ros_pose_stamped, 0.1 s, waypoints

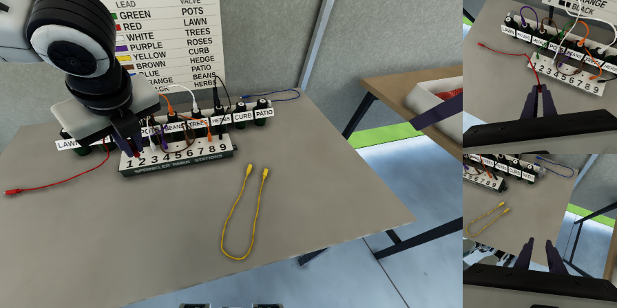R 426 -367 268, 31 15 -94, 43 -90 0, 32. L 421 215 190, 26 26 -93, 70 -71 0, 11. Base. Head 0 50. Camera 147 0 495, 64 0 -76, 0 -100 0
right_pose: {position: {x: 0.4257, y: -0.3672, z: 0.2681}, orientation: {x: -0.960, y: -0.217, z: -0.170, w: 0.039}}
right_gripper: {position: 0.0324}
left_pose: {position: {x: 0.4211, y: 0.2153, z: 0.1900}, orientation: {x: -0.908, y: -0.375, z: -0.174, w: 0.069}}
left_gripper: {position: 0.0111}
base: {forward: 0.0000, left: 0.0000, turn_left: 0.000}
head: {pan: 0.002, tilt: 0.870}

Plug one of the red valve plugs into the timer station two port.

right_pose: {position: {x: 0.4257, y: -0.3670, z: 0.2678}, orientation: {x: -0.958, y: -0.221, z: -0.176, w: 0.042}}
left_pose: {position: {x: 0.4703, y: 0.2430, z: 0.1810}, orientation: {x: -0.896, y: -0.287, z: -0.323, w: 0.101}}
left_gripper: {position: 0.0000}
head: {pan: 0.005, tilt: 0.868}
